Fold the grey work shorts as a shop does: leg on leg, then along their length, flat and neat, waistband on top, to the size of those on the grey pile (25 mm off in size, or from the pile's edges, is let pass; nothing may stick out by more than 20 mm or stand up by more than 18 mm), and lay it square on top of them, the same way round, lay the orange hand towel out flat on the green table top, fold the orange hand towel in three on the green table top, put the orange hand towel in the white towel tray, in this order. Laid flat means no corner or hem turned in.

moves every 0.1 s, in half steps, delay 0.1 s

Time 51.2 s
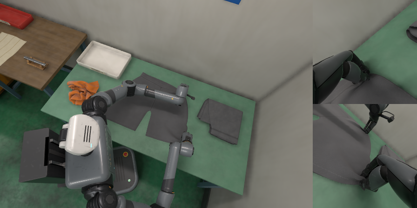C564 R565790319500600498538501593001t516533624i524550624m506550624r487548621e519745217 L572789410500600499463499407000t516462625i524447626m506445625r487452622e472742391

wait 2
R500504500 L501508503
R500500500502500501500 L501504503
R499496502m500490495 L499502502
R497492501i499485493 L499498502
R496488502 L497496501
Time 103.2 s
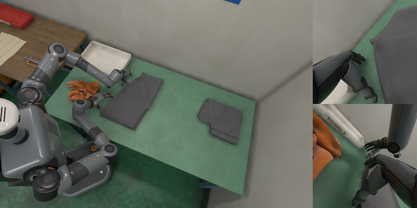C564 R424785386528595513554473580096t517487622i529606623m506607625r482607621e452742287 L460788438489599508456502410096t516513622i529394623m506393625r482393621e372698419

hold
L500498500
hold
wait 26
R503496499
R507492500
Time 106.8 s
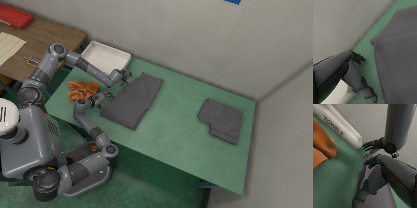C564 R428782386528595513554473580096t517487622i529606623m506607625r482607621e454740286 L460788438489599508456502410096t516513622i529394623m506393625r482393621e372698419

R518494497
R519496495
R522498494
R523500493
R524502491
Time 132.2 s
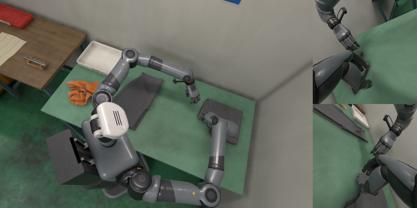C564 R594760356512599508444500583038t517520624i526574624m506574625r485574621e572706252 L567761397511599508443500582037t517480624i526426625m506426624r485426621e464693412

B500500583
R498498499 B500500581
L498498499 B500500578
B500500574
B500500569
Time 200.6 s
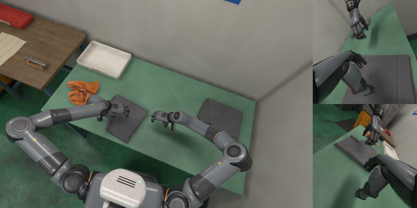C564 R523767342500600500412500547070t517503623i528590624m506590625r484590621e592671276 L458767352500600500402500479070t517497623i528410625m506410624r484410621e377675297

hold
hold
hold
hold
hold
L502500501
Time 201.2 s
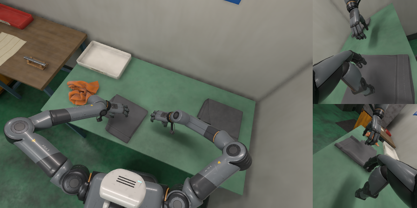C564 R524767342500600500412500547070t517503623i528590624m506590625r484590621e592671276 L458767352500600500402500479070t517497623i528410625m506410624r484410621e377675297

L505500507501502503500
L508498514501504505500e506508513
L513496521502506508500e508516518
L518496529504506509500e513522526
L525494536506506510500e515526530
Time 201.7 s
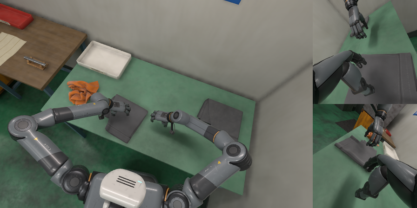C564 R524767342500600500412500547070t517503623i528590624m506590625r484590621e592671276 L462766358493600502402494483070t517497623i528410625m506410624r484410621e380678301

L532492540507504511500e518532533
L538490545508502509500e521538535
L540488551509498508500e521550535
L538486554509494505500e519560532
L534482557508488502500e521568531
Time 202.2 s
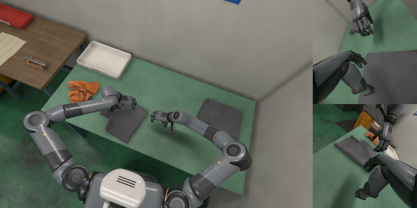C564 R524767342500600500412500547070t517503623i528590624m506590625r484590621e592671276 L471763370486599508402488482070t517497623i528410625m506410624r484410621e385690310

L524482558508482502500e520576525
Re500498500 L511482560507476500500e516578516
L498486559505470496500e514582508
L482492559501464494500e514582504
L463502555497460494500e510580494
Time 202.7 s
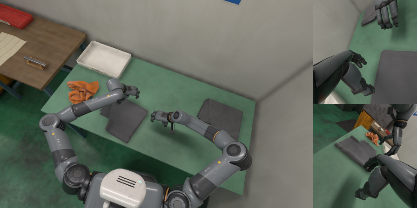C564 R524767342500600500412500547070t517503623i528590624m506590625r484590621e592671276 L473759386486599508409490459070t517497623i528410625m506410624r484410621e390711314

L450510550495458493500e511580490
L441516542492458493500e510570487
L436524530491460495500e507562483
L436526523490464497500e506552482
L443526515490470497500e505542484
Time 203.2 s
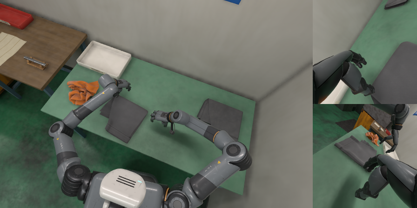C564 R524767342500600500412500547070t517503623i528590624m506590625r484590621e592671276 L456765397491599494433490427070t517497623i528410625m506410624r484410621e392729311

L454524508492476498500e504534486
L470518503496484500500e503522490
L486508501e502510497
L496500500500498500500
L500498500
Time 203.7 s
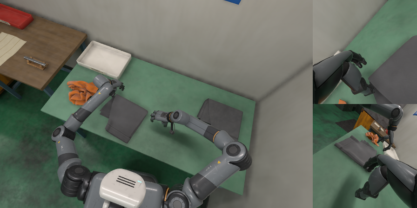C564 R524767342500600500412500547070t517503623i528590624m506590625r484590621e592671276 L450768397493599490440488421070t517497623i528410625m506410624r484410621e393734308

hold
hold
R499500502
R492498507503500502500
R479496516507502504500
R465492528512506507500
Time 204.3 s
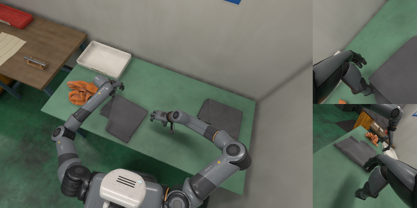C564 R522766344498600503412497547070t517503623i528590624m506590625r484590621e591672277 L450768397493599490440488421070t517497623i528410625m506410624r484410621e393734308

R450488542517508510500
R437482553522512513500
R425478561525516517500
R420472567526520520500
R419466568526526522500e483548537
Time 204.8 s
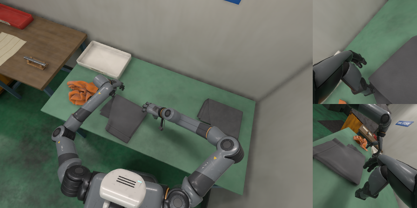C564 R504761360488597523420477555070t517503623i528590624m506590625r484590621e588679285 L450768398493599490440488421070t517497623i528410625m506410624r484410621e393734308

R419460568525532524500e483558537
R428458564524538523500e482568536
R441458561518546524500e481574533
R459464555510550522500e478584529
R478474545502554520500
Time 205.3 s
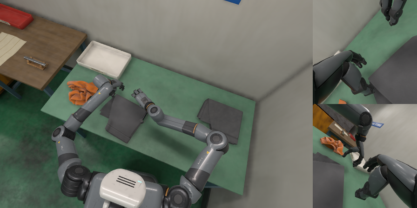C564 R486750378482588545451453573070t517503623i528590624m506590625r484590621e582696295 L450768398493599490440488421070t517497623i528410625m506410624r484410621e393735309

R499488534493556517500e472588521
R516498521485558514500e475604511
R535520507475556511500e476600502 L501502498
R544534496468552507500e473586498
R549544484463548504500e474578494
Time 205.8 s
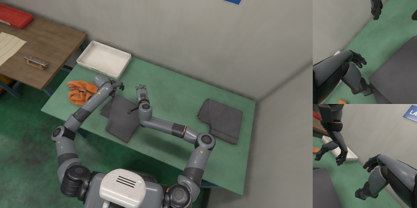C564 R493754382493595532504468595070t517503623i528590624m506590625r484590621e575718297 L450768397493599490440488421070t517497623i528410625m506410624r484410621e393734308

R549548471460542502500e476570490
R547546463458536501500e478564487
R540542459459530499500e478556487
R534538457463522499500e481544489
R527532462468516500500e485536489
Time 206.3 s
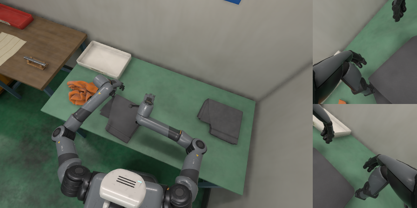C564 R504765370496600498532503595070t517503623i528590624m506590625r484590621e569735294 L450768397493599490440488421070t517497623i528410625m506410624r484410621e393734308

R519522472475510499500e487528490
R511514481485506498500
R506506490494504499500
hold
hold
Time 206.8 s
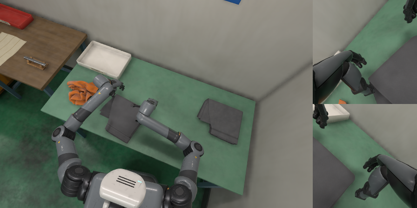C564 R506768366496599489536512593070t517503623i528590624m506590625r484590621e568738292 L450768398493599490440488421070t517497623i528410625m506410624r484410621e393734308

Rt500501500i500498500m500499500r500499500 Lt500498500i500501500m500501500r500501500
R497502501t500507500i499492500m500494500r501494500 L500502500t500493500i499507500m500506500r501506500
R496504502t500512500i499487500m500488500r501488500 L501504498t500487500i499512500m500512500r501512500
R494506503t500512500i499487500m500488500r501488500 L501508498t500487500i499513500m500512500r501512500
R493508505t500511500i499490500m500489500r501488500 L501508498t500489500i499511500m500512500r501511500
R492512507t500508500i500496500m500495500r500495500 L501512498t500498500i500502500m500501500r500505500
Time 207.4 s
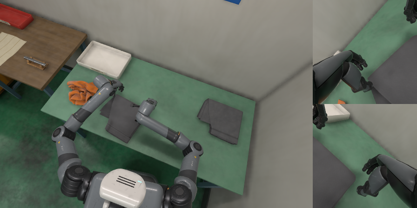C564 R505769367496599489536512593042t517517623i526575624m506576625r485576621e567739293 L451769397493599490440488421041t517482623i526424625m506424625r485424621e393735308

R490514506t500502500i500497500m500496500r500496500 L503514499t501489498i500506499m500503499r500504500
R487516506t500502500 L503516499499500502500t500499500i500502500m500503500
R486518508t500502500i500498500 L501518498t500498500i500502500m500502500
R486518508t500501500 L501520498t500490498i499507499m500504499
R484518507499498502500t500503500i500498500m500499500 L501520498t500499500i500501500m500501500
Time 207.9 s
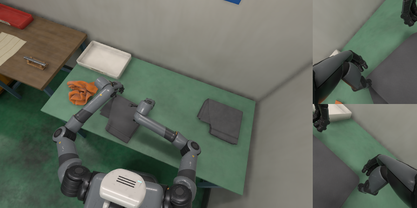C564 R501774369496599489536512593034t517521624i526572624m506572625r485573621e563740294 L451774397492599490440487421030t517475623i526430624m506428624r485428621e393736308

R486516508t500501500i500501500m500500499 L503516499t500494499i500504500m500503500
R489514507500500500500i500501500m500501500 L503514499t499506502i500496501m500499501
R490512506t500499500m500501500 L501512498
R493510505 L501510498
R494506503 L501506498
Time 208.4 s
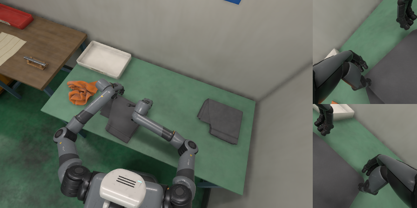C564 R498778371496599488535513593034t517522624i526572624m506572624r485573621e560740295 L452778397492599490440487421033t516478624i526428625m506428625r485428621e394738307

R496504502 L501504498
hold
R500502500
hold
L500500500
Rt500497500i500503500m500503500r500503500 Lt500502500i500499500m500499500r500499500
R497502501500502500500 L502504504500498500500t500504500i500497500m500496500r500497500
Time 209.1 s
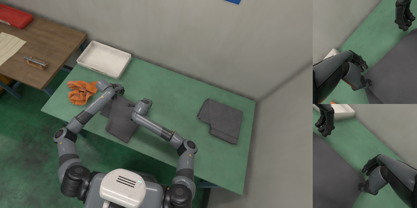C564 R498778371496599488535512593036t517521624i526573624m506573624r485573621e560740295 L452778397492599490440487421034t516478624i526428625m506428625r485428621e394738307

R496508502t500497500 L504508505r500497500
R495512504501504498500i500501500 L504510505501496498500i500498500
R495514504 L501512505r500499500
R498516503500504500500 L500516504502496501500
R499518502 L501518503
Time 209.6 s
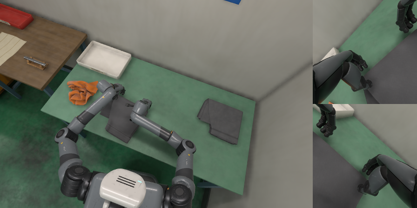C564 R497782372496599489539512591041t517518624i526575624m506575624r485575621e558741295 L452782398493599491443488419040t516481624i526425625m506424625r485424621e395739307

R500520500 L503520499
R500520500 L501520498
R500520500 L498518499
R498516499 L500516500
R501514498 L500514500
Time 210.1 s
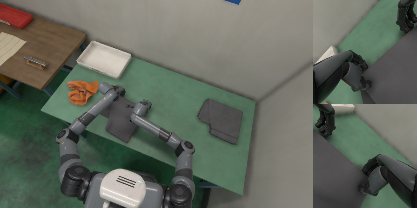C564 R497787372496599489539512591041t517518624i526575624m506575624r485575621e557743294 L453786398493599491443488419040t516481624i526425625m506424625r485424621e396741306

R501512498 L500510500
hold
L500502500
hold
Lt501501499
hold
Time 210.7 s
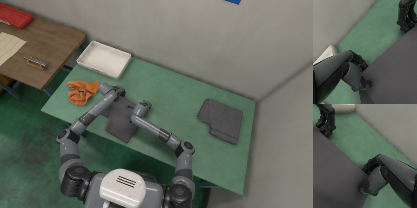C564 R497788372496599489539512591041t517518624i526575624m506575624r485575621e557743294 L453788398493599491443488419041t517482623i526425625m506424625r485424621e396742306

R500502500 L500502500
R500506500 L498504499
R500508500 L499506497
R500508500 L501508498
R499508497 L500508500
R499508497 L498508499t500501501
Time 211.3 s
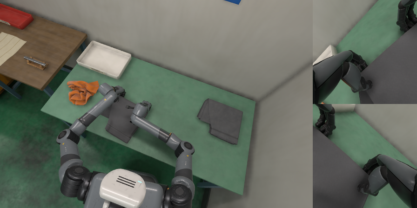C564 R497790372496599489539512591040t517518624i526575624m506575624r485575621e557744293 L453789398493599491443489419040t517482623i526425625m506424625r485424621e396742306

R500508500 Li500499500
R500508500 L498510499
hold
R500510500 L498510499498500499500i500499500
Rt500499500
Ri500501501
Li500499500
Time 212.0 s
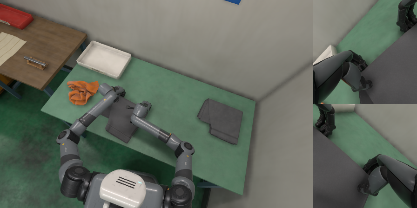C564 R497790372495599490539511592041t517518623i526574625m506575624r485575621e557744293 L452789398493599491443489419040t517482624i526425624m506424625r485424621e396742306

R498510499
Rt500502500i500498500m500498500r500497500 L498510499t500498500i500502500m500503500r500503500
R498510496t500505500i499495500m500495500r500495500 L497510498496498502500t500495500i500504500m500505500r500505500
R497508494 L496510495m500505500r500505500
R497508494497500501500i499494500m500495500r500495500 L496510495496500502500t500495500i500504500m500505500r500505500
R499508495496500500500t501504500i499494500m500495500r500495500 L496510495496500502500t500495500i500504500m500505500r500505500
R499508495496500500500t501504500i499494499m500495500r500495500 L496508495496500502500t500495500i500504500m500505500r500505500
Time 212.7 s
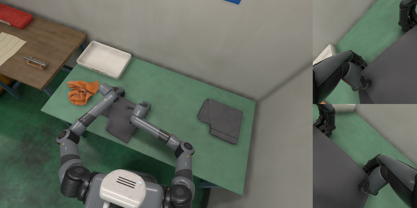C564 R496790371495599488539512591030t516522623i526569625m506569624r486568621e556744293 L452789397492599489444486419030t516477624i526429624m506431625r486432621e396742306

R499508495497500501500t500504500i499493499m500495500r500495500 L496508495496500502500t501495500i500504500m500505500r500505500
R498508492497500501500t500504500i499494500m500495500r500495500 L496510495t501495500i500504500m500506500r500505500
R500508493497500501500t500504500m500495500r500495500 L494508494497500501500t501495500i500504500m500506500r500505500
R499508495497500501500t500504500i499494500m500495500r500495500 L494508494496500502500t500494499i500504500m500506499r500505500
R499508495496500500500t500505500i499492499m500494500r500495500 L494508494t500494499i500504500m500506499r500505500
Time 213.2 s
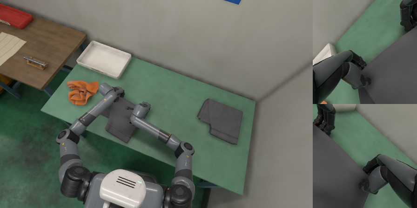C564 R496790370494599487538514591020t516526624i525564626m506562625r486561621e557745293 L451789396490599487444484419018t517471624i525434625m506439625r486440621e396741306

R500508493496500500500t500505500i499491499m500494500r500495500 L496508495497500501500t500495500i500505500m500506500r500505500
R500508493t501506500i499492499m500494499r500494500 L494508494497500501500i500505500r500506500
R500508493497500501500t500501500i499492499m500493499r501494500 L494508494496500502500t501500500i499505500m500507499r501506500
R500508493i500497499m500493499r501494499 L493508496i499506500m500503499r501506500
R500508496497502501500m500493499r501493499 L495508497t500499499i499507499r501506499
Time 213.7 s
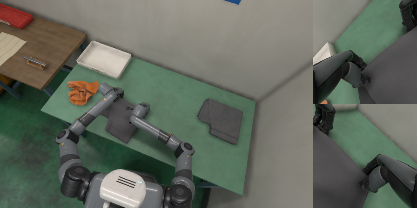C564 R495790369493599485538517591014t516526624i524557626m506556625r487554622e557745293 L451789395489598485444481419014t517472624i525439625m506443626r487447622e396741306

Rm500493499 L495508497i499507499
R499508497498500499500m500493499 Li499508499
Rt501516496i499491497m500496497 L496508500
R502508497t502527492i499485495m500494496 Lt500490498i500505498m500503499r500499500
R501508498t504535487i499482492m500491494 L494510499t502479494i499510495m500507497r500501500
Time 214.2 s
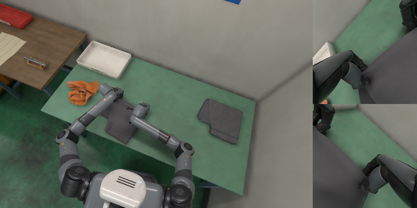C564 R495790368493598484538518591010t516527624i524554624m506552625r487549621e556745293 L451789394489598485444481419012t517474624i524444626m506444625r487451621e395741306

Rt504531488i499485493 Lt503469490i499516493m500509496r500501500
L496508500t503469488i499517492
Lt503472489m500509496
Rt504530488i499485493 Li499517493
Rm500490495 Lt503473489
R503502499 L496504500t503472489i499518493m500510496r500502499
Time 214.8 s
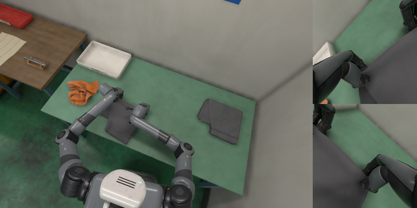C564 R495790368493598484538518591005t516531623i524552624m506552625r487550622e556745293 L450789394489598485444481419005t517467623i524445625m506445625r487451622e395741306

R502496497 L497498498500500500500
R502490497501500498500 L495492497501500498500i498519492m500511495
R502486497 L496488495t503471488
R500482496 L496484495r500501500
R500480496501500498500 L496480495503500499500
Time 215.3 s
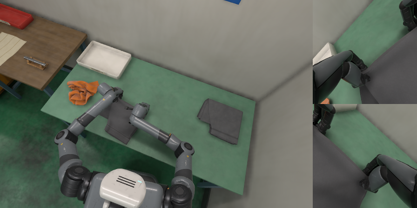C564 R494787367493599484538517591005t516531623i524552624m506552625r487550621e557745293 L450786393490598485444482419003t517466623i524447625m506447625r487451621e394741305

R498476496 L496476495
R499472495501502498500 L497474494503500499500m500510495
R495470493503500499500 L496470491501500498500
R494468490503500499500 L494466490501500498500
R494464487501500498500 L495464488
